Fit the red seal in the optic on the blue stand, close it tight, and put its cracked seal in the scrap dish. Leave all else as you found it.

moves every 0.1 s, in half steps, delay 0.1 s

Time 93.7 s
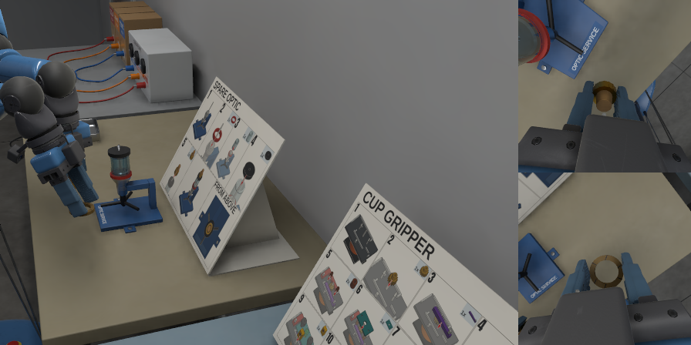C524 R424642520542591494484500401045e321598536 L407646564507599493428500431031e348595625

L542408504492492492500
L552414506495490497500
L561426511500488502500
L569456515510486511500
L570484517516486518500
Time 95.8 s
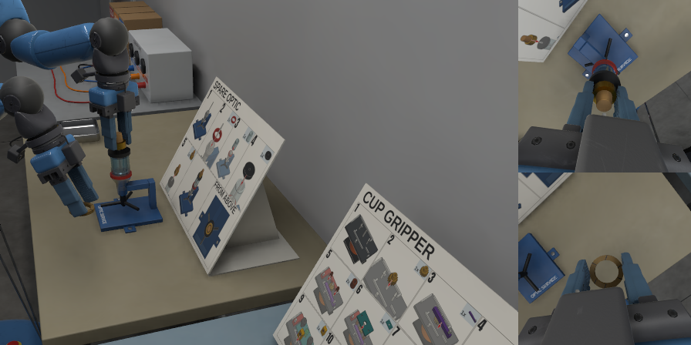C524 R424642520542591494484500401045e321598536 L430630568500600500440500420031e368585615

hold
L498506500
hold
hold
L498506500500546500500
L498506500500592500500
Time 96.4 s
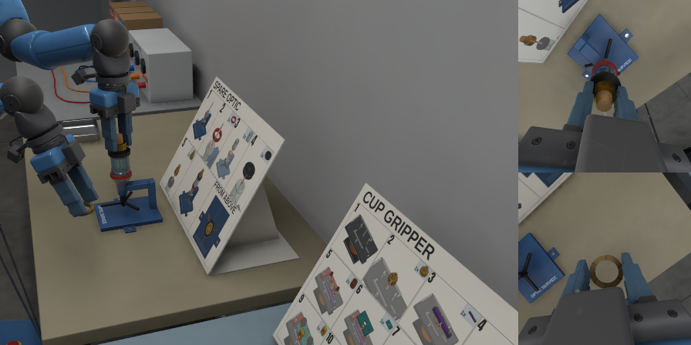C524 R424642520542591494484500401045e321598536 L431631568500600500436500423031e368585615

L498506500500608500500
L498506500500610500500
L498506500500610500500
L498506500500610500500
L498506500500610500500
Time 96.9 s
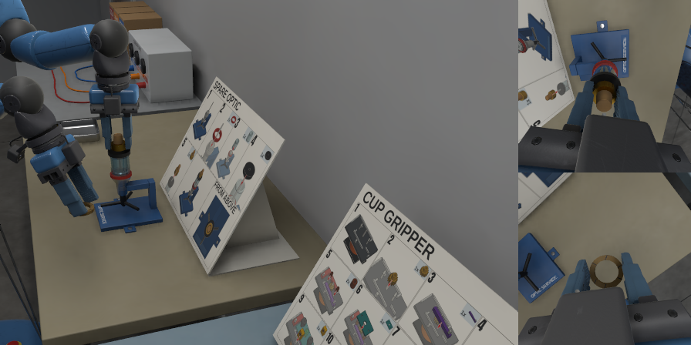C524 R424642520542591494484500401045e321598536 L431631568500600500401500514031e368585615

L498506500500610500500
L498506500500610500500
L498506500500608500500
L498506500500610500500
L498506500500610500500
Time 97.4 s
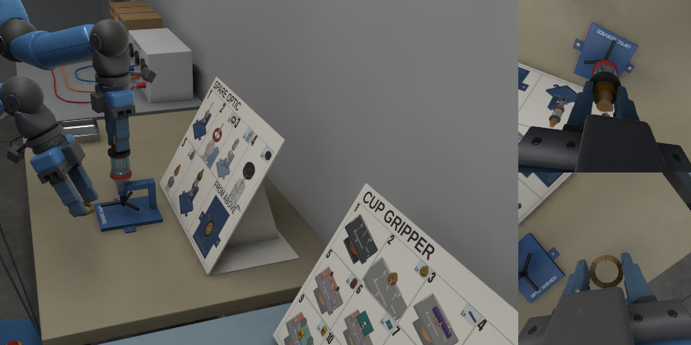C524 R424642520542591494484500401045e321598536 L431631568500600500462500593031e368585615

L498506500500610500500
L498506500500602500511
L498506500500562500500
L498506500500522500500
hold
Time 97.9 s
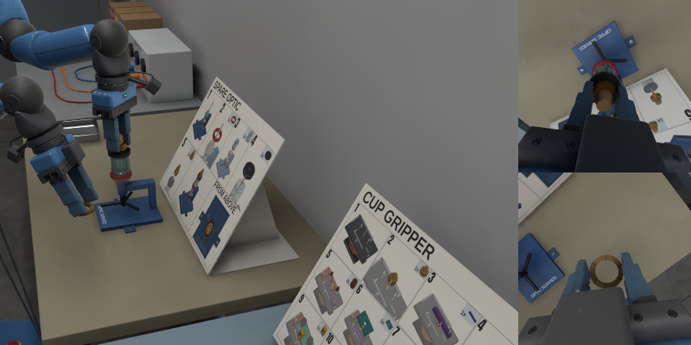C524 R424642520542591494484500401045e321598536 L431631568500600500540500592031e367585616

hold
hold
hold
L498500501
hold
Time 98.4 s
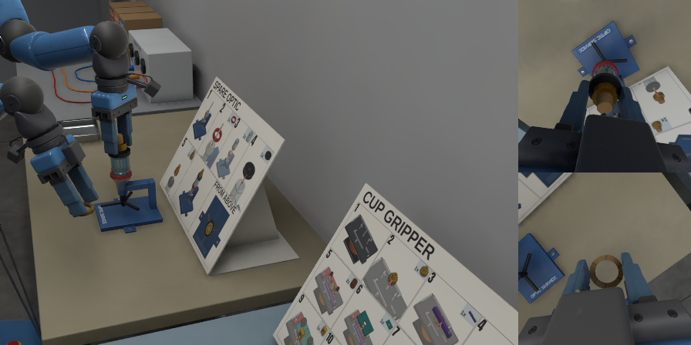C524 R424642520542591494484500401045e321598536 L430632568500600500541500591042e367586616

hold
hold
L500498500500454500500
L500498500500408500500
L500498500500394500500
L500500500500392500500
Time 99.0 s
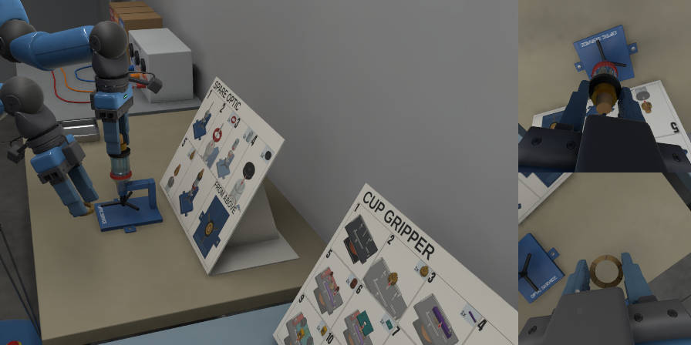C524 R424642520542591494484500401045e321598536 L430632568500600500497500600042e367586616

L500500500500392500500
L500500500500392500500
L500498500500392500500
L500498500500392500500
L500498502500392500500
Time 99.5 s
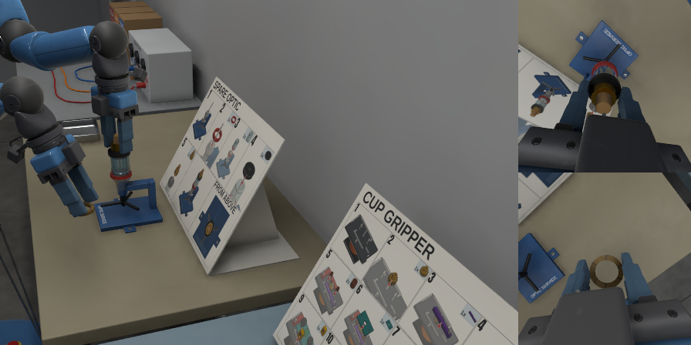C524 R424642520542591494484500401045e321598536 L430631568500600500412500548042e367585615

L500500502500392500500
L500500500500392500500
L498498500500392500500
L498498500500392500500
L500500500500392500500
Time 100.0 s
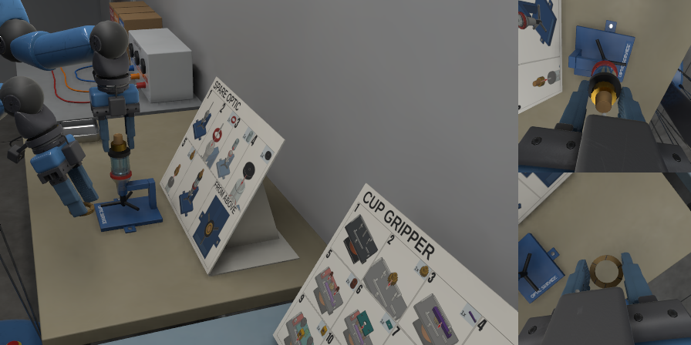C524 R424642520542591494484500401045e321598536 L430631568500600501415500448042e367585615

L500500500500392500500
L500498500498392500500
L500498500498392500500
L500500500500392500500
L500500500500392500500
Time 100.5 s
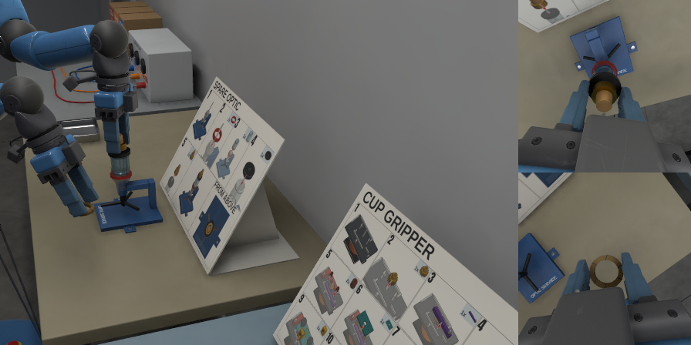C524 R424642520542591494484500401045e321598536 L430631568500600500502500400042e367585616

L500498500500392500500
L498498500500392500500
L498498500500392500500
L500500500500392500500
L500500500500392500500
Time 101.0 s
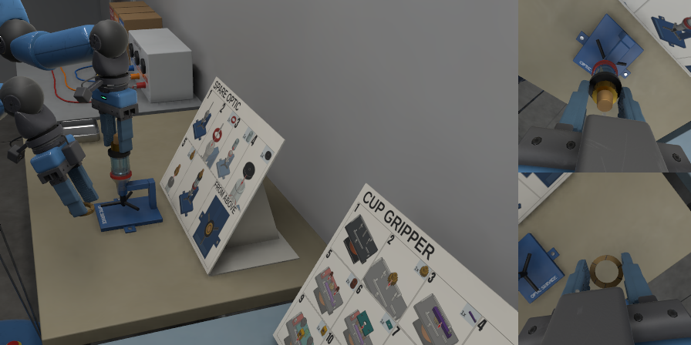C524 R424642520542591494484500401045e321598536 L430631568500600500587500451042e367585615

L500498500500392500500
L500498500500392500500
L500500500500392500500
L500500500500400500500
L500498500500438498500
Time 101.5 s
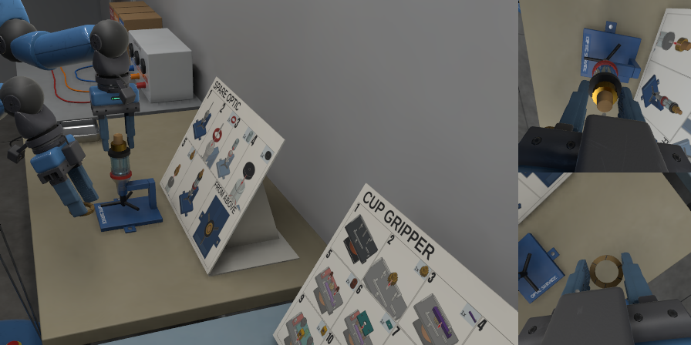C524 R424642520542591494484500401045e321598536 L430631568500600500586500550042e368585615

hold
L498500501500498500500
L498500501500500500478
L500500500
hold
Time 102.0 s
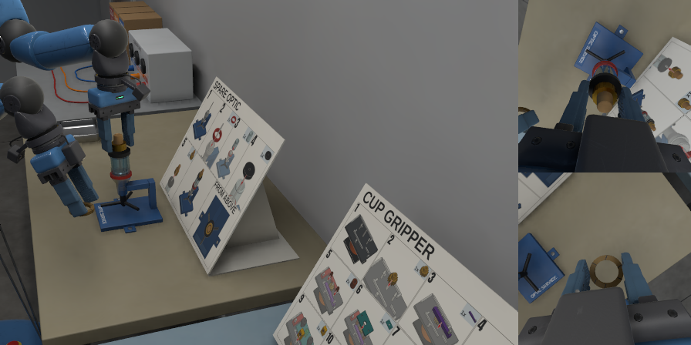C524 R424642520542591494484500401045e321598536 L430631568500600500576500565039e367586616

hold
hold
hold
L498500500500546502500
L498500500500592502500
L498500500500608500500
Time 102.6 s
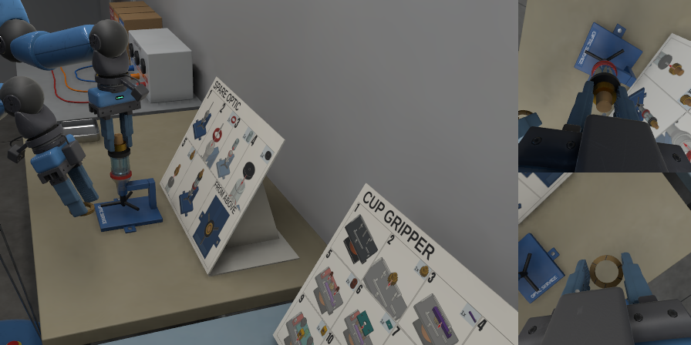C524 R424642520542591494484500401045e321598536 L431631568500600500589500545031e367585616

L499500498500608500500
L499500498500608502500
L498500500500608502500
L496500499500608500500
L496500499500608500500
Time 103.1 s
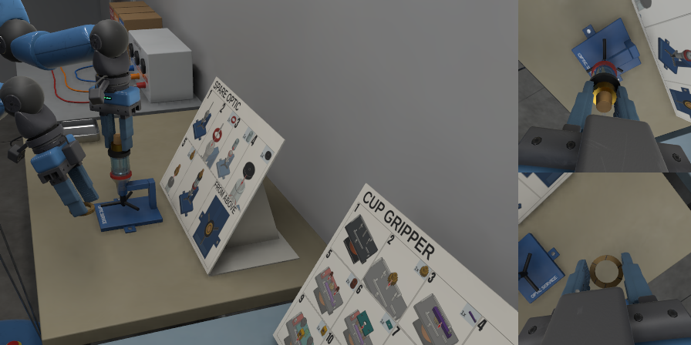C524 R424642520542591494484500401045e321598536 L431631568500600500584500445031e367586616

L496500499500608502500
L496500499500608502500
L496500499500610500500
L496500499502608500500
L496500499502608500500
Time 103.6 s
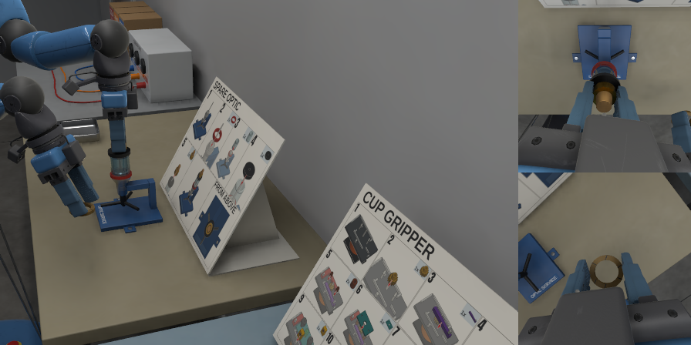C524 R424642520542591494484500401045e321598536 L431631568500600500495500400031e368585616

L496500501502608500500
L496500501502608500500
L496500501502608500500
L496500501502608500500
L498500501502608500500
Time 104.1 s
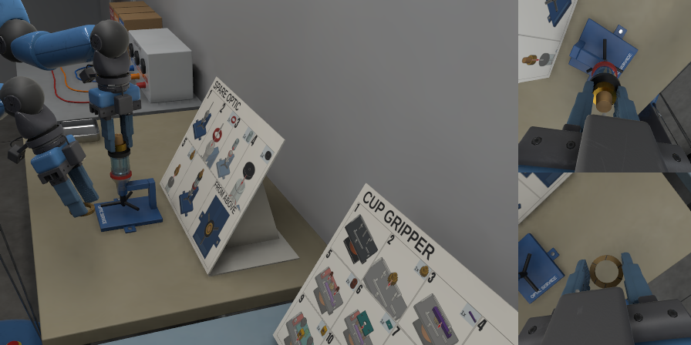C524 R424642520542591494484500401045e321598536 L431631568500600500411500454031e368585615

L498500501500608500500
L498500501500608500500
L498500501500608500500
L498500501500608500500
L498500501500610498500
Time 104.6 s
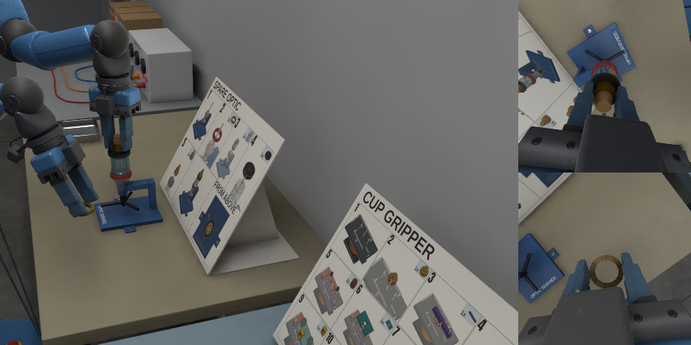C524 R424642520542591494484500401045e321598536 L431631568500600500415500553031e368585615

L498500501500610498500
L500500502500608500500
L500500500500608500500
L500500500500608500500
L500500500500600500511
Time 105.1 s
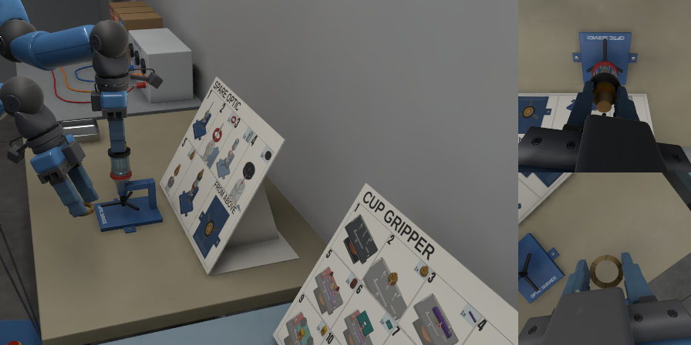C524 R424642520542591494484500401045e321598536 L430631568500600500504500600031e367585616

L500500500500562500500
hold
hold
L500498500500492500500
L500498500500454500500
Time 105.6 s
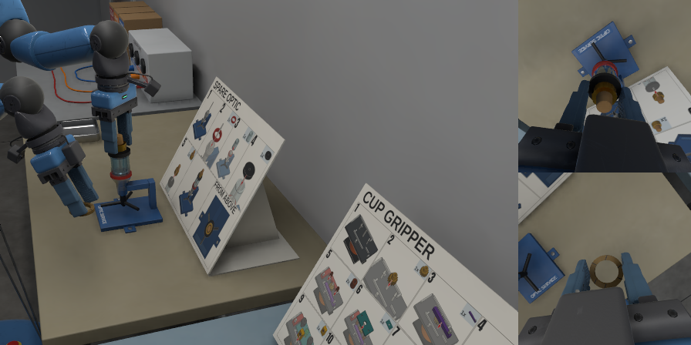C524 R424642520542591494484500401045e321598536 L430631568500600500540500592042e367585615

L500498500500412500500
L498500500500396500500
L498500500500392500500
L500500500500392500500
L500500502500392500500
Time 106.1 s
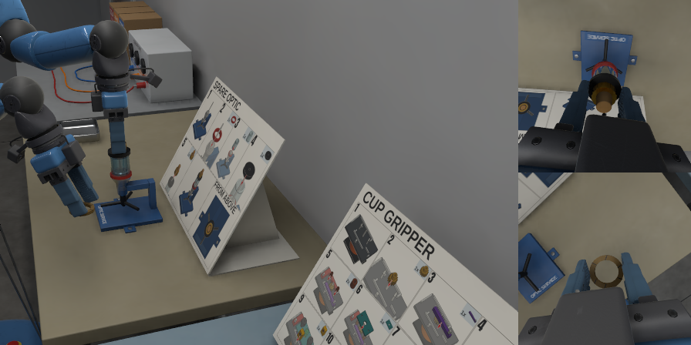C524 R424642520542591494484500401045e321598536 L430631568500600500456500590042e367585615

L500498502500392500500
L500498500500392500500
L500500500500392500500
L500500500500392500500
L500500500500392500500
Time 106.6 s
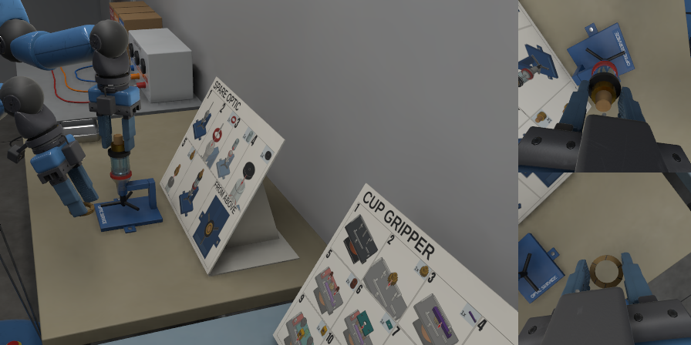C524 R424642520542591494484500401045e321598536 L430631568500600500400500508042e367585616

L498500500500392500500
L498500500500392500500
L500498500500392500500
L500498500500392500500
L500500500500392500500
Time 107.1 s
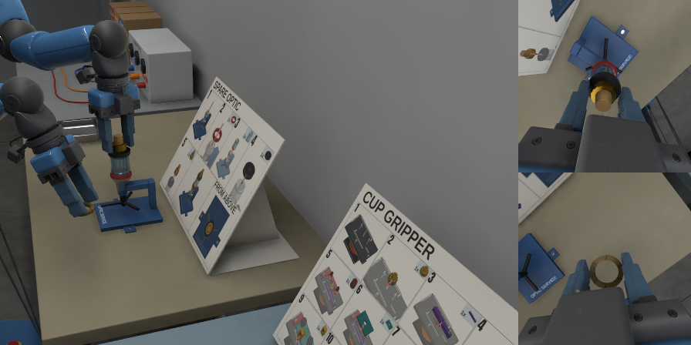C524 R424642520542591494484500401045e321598536 L430631568500600500443500418042e367585615

L500500500500392500500
L500500500500392500500
L500500500500394500500
L500498500498394500500
L500498500498392500500
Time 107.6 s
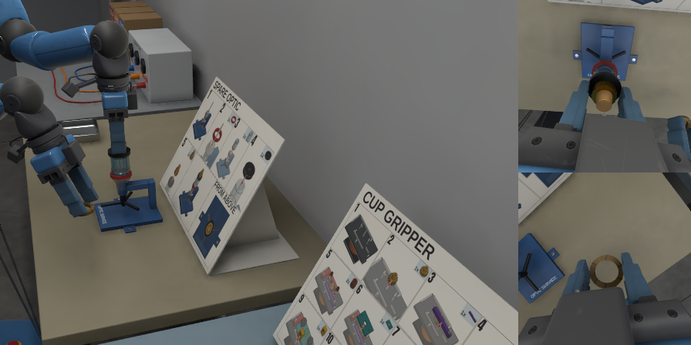C524 R424642520542591494484500401045e321598536 L430631568500600500542500409042e368585615

L498500501500392500500
L498500501500392500500
L500500500500392500500
L500500500500392500500
L500498500500392500500
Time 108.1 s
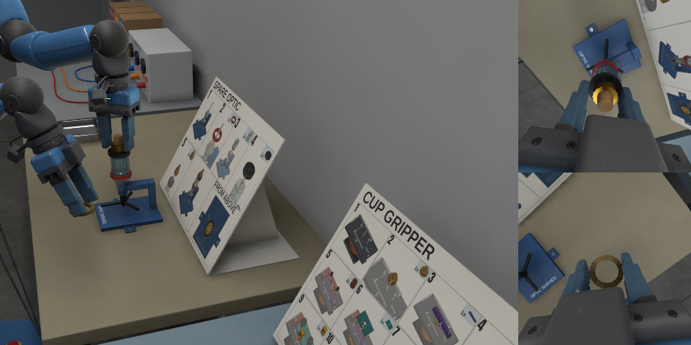C524 R424642520542591494484500401045e321598536 L430631568500600500600500491042e367585616

L500498500500392500500
L500500500500400500500
L500500500500438500500
hold
hold
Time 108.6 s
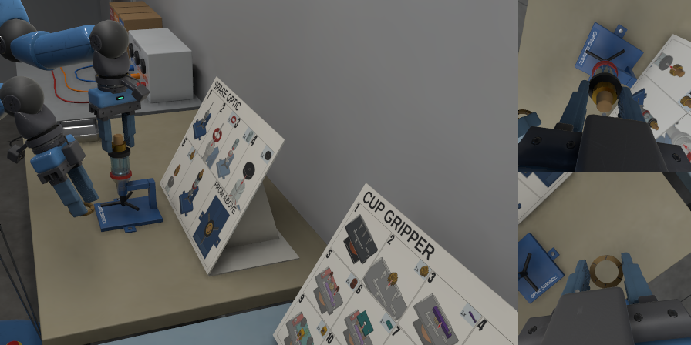C524 R424642520542591494484500401045e321598536 L430631568500600500576500565042e368585615

L498500500500500500478
hold
hold
hold
hold
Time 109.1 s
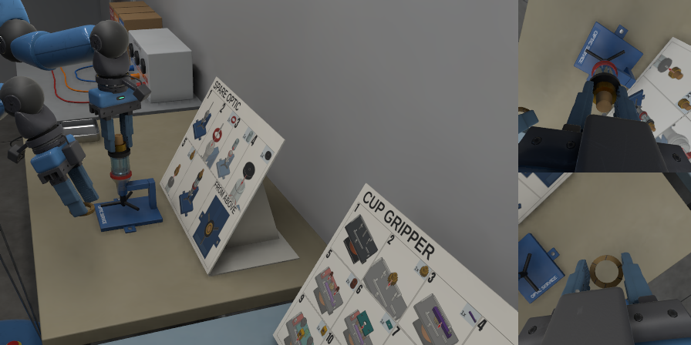C524 R424642520542591494484500401045e321598536 L431631568500600500576500565031e367585616

hold
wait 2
L498498500500546500500
L498498500500594500500
L498498500500608500500
L498500500500608500500
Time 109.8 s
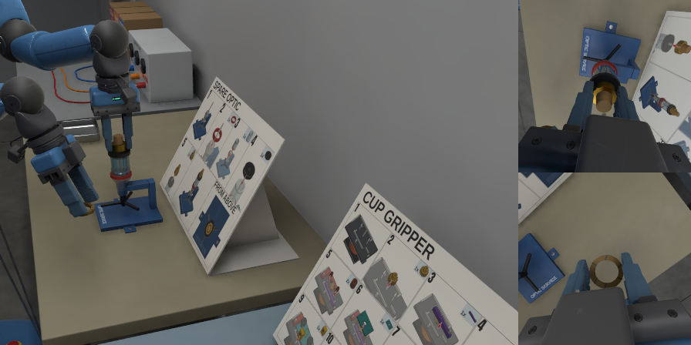C524 R424642520542591494484500401045e321598536 L431631568500600500599500515031e367585616

L498500500500608500500
L498500500500608500500
L498500500500608500500
L496498499500608500500
L496498499500608500500
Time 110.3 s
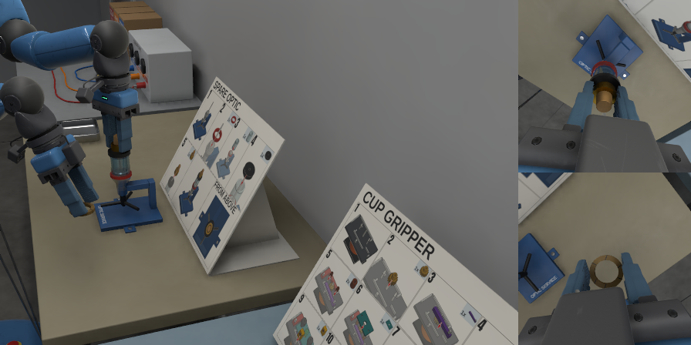C524 R424642520542591494484500401045e321598536 L431631568500600500563500422031e367585616

L496498499500608500500
L496498499500608500500
L496498499500608500500
L496498499500608500500
L496498501500610500500
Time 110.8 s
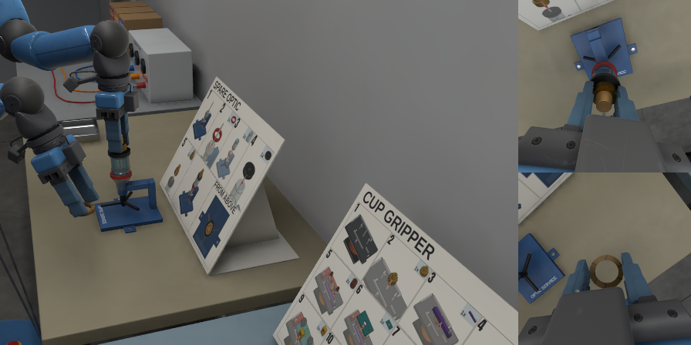C524 R424642520542591494484500401045e321598536 L431631568500600500465500406031e367585616

L496498501500608500500
L498498501502608500500
L498498501502608500500
L498498501500608500500
L498498501500608500500
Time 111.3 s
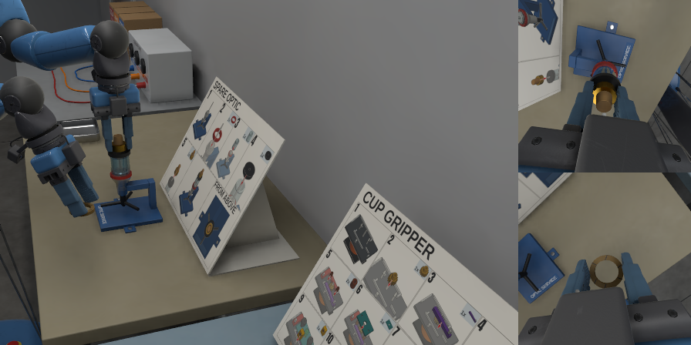C524 R424642520542591494484500401045e321598536 L431631568500600500401500483031e367585615

L498498501500608500500
L498498501500608500500
L498500501500610500500
L498498501500608500500
L498498501500608500500
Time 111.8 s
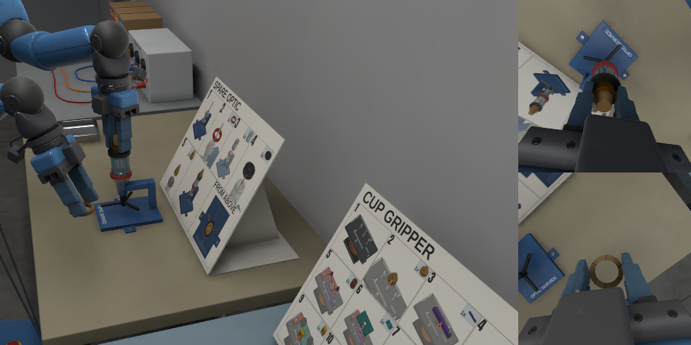C524 R424642520542591494484500401045e321598536 L431631568500600500436500577031e367585616

L498498500500608500500
L498498500500608500500
L498498500500608500500
L498500500500602500511
L498498500500562500500
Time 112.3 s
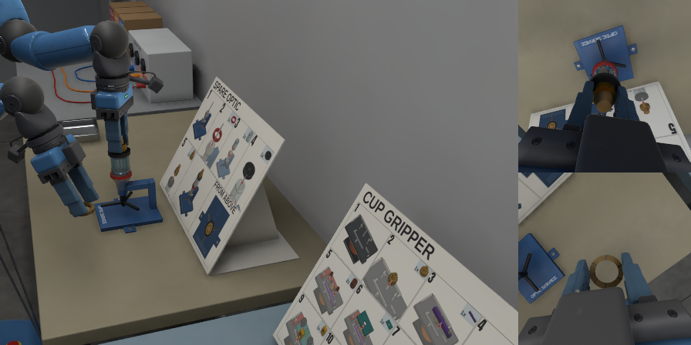C524 R424642520542591494484500401045e321598536 L431631568500600500532500595031e367585615

L498498500500520500500
hold
L500500500500492500500
L501500502500454500500
L501500502500412500500
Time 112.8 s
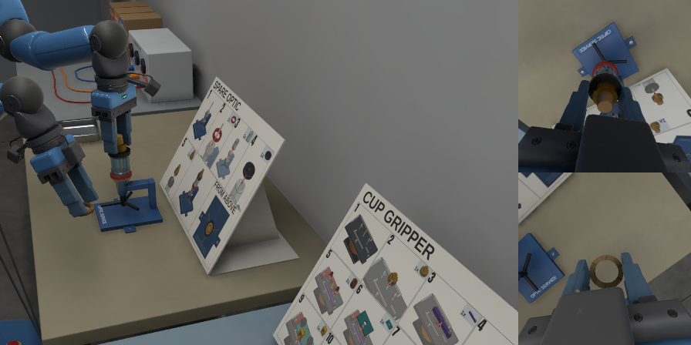C524 R424642520542591494484500401045e321598536 L430631568500600500527500596042e367585615

L500500500500394500500
L498500500500392500500
L498498500500392498500
L500498500500392500500
L500500500500392500500
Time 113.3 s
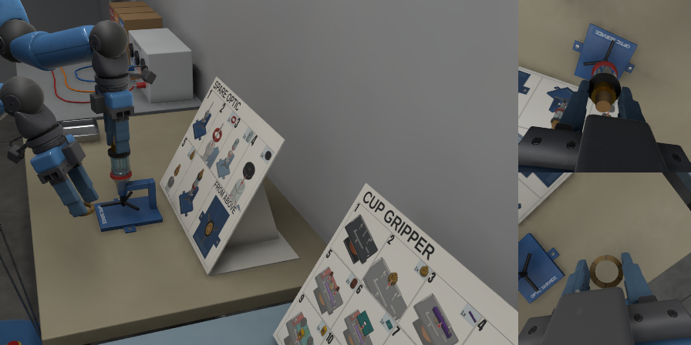C524 R424642520542591494484500401045e321598536 L430631568500600500431500572042e367586616

L500500500500392500500
L500500500500392500500
L500500500500392500500
L500500500500392500500
L498498500500392500500
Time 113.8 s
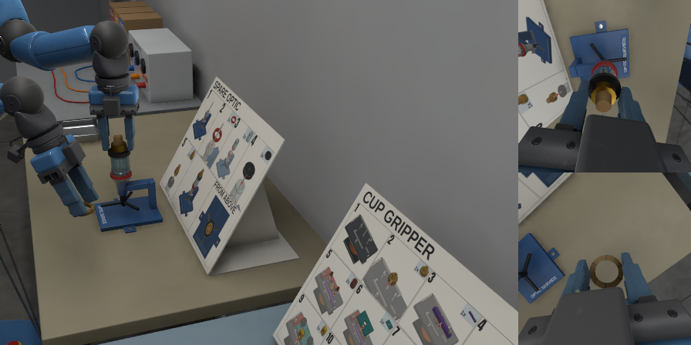C524 R424642520542591494484500401045e321598536 L430631568500600500403500476042e367585615

L498498501500392500500
L500500502500392500500
L500500500500392500500
L500500500500392500500
L500500500500392500500
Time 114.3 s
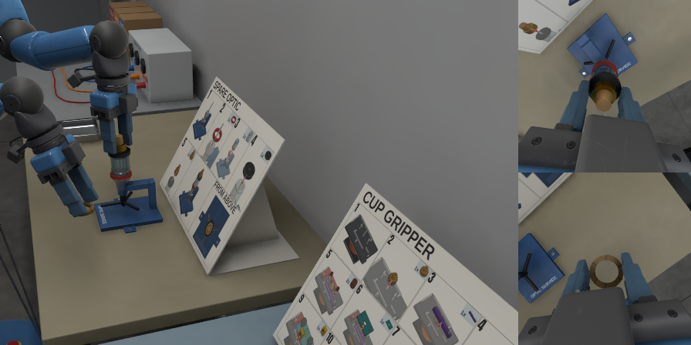C524 R424642520542591494484500401045e321598536 L430631568500600501471500404042e367585615

L500498500498392500500
L500498500498394500500
L500500500500392500500
L500500500500392500500
L500500500500392500500
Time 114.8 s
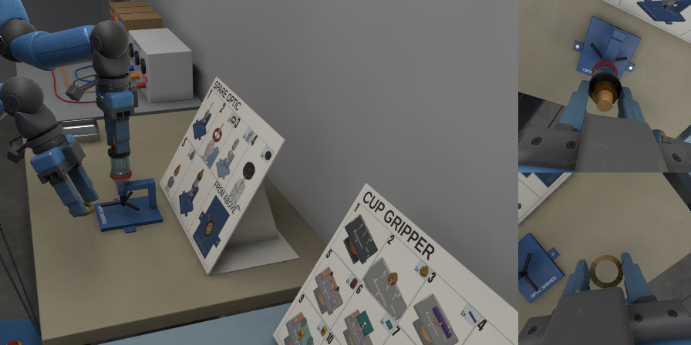C524 R424642520542591494484500401045e321598536 L430631568500600500568500427042e367585616

L498500500500392500500
L498498500500392500500
L500498500500392500500
L500500500500392500500
L500500500500392500500
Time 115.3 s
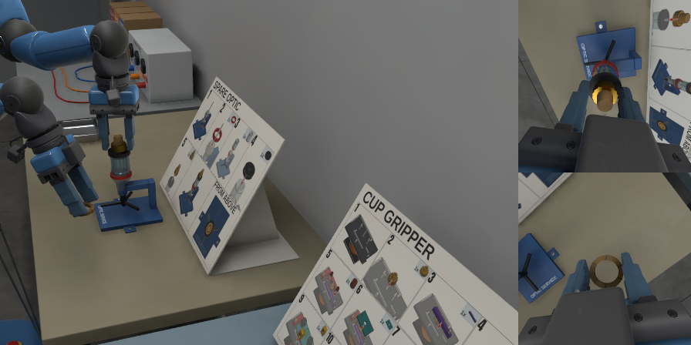C524 R424642520542591494484500401045e321598536 L430631568500600500598500522042e367585615

L500500500500400500500
L500500500500438500500
hold
hold
L500498500500500498478
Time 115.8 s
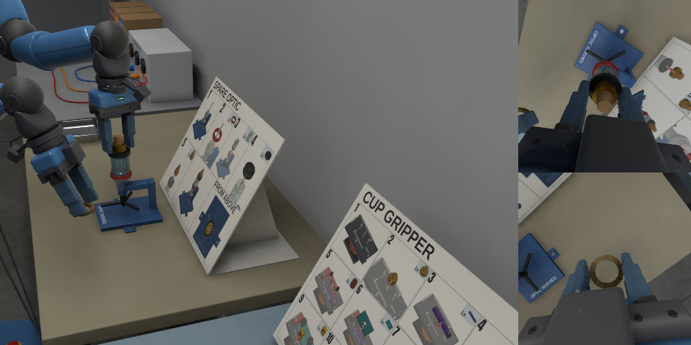C524 R424642520542591494484500401045e321598536 L430631568500600500576500565042e368585615

hold
hold
hold
hold
hold
hold
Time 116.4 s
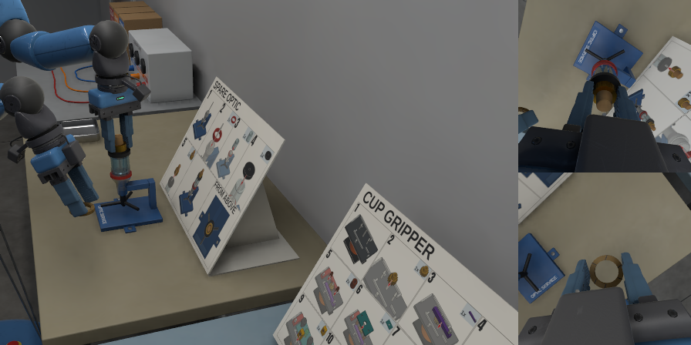C524 R424642520542591494484500401045e321598536 L431631568501600500576499565031e367585615

hold
L498500501500546502500
L498500500500592502500
L498500500500606502500
L498500500500608502500
L498500500500610500500
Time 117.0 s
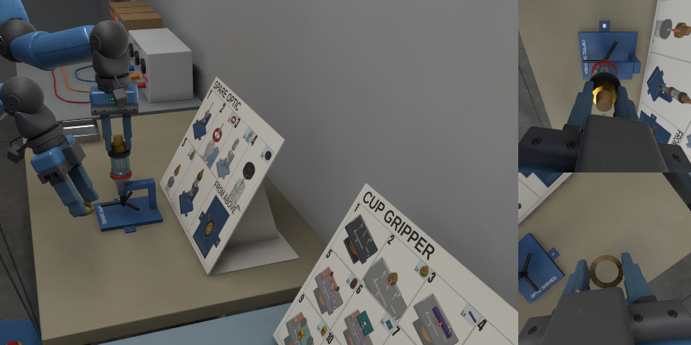C524 R424642520542591494484500401045e321598536 L431631568500600500600500495031e367585616

L498500500500608500500
L498500500500608500500
L498500500500608500500
L498500500500608500500
L498500500502608500500
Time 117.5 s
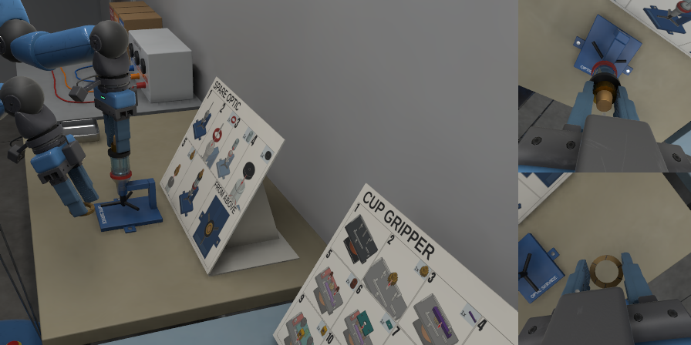C524 R424642520542591494484500401045e321598536 L431631568500600500545500411031e367586616

L498500500502608500500
L498500500500610500500
L498500500500608500500
L498500500502608500500
L498500500502608500500
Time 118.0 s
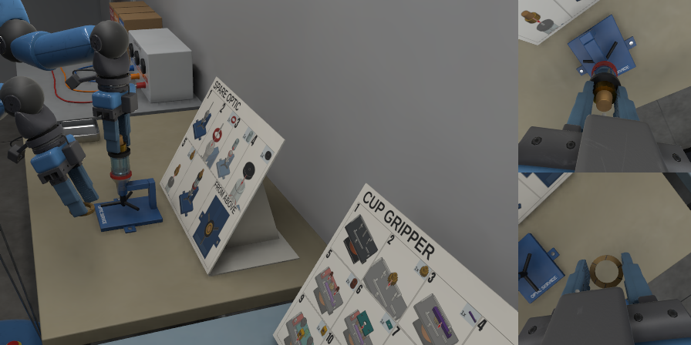C524 R424642520542591494484500401045e321598536 L431631568500600500446500416031e368585616

L498500500500608500500
L498500500500608500500
L498500500500608500500
L498500500500610500500
L498500500500608500500
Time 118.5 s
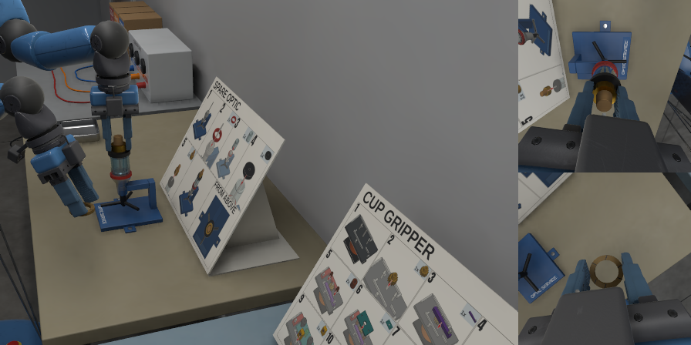C524 R424642520542591494484500401045e321598536 L431631568500600500400500505031e368585615

L498500500500608500500
L498500500500608500500
L498500500500608500500
L498500500500608500500
L498500500500608500500
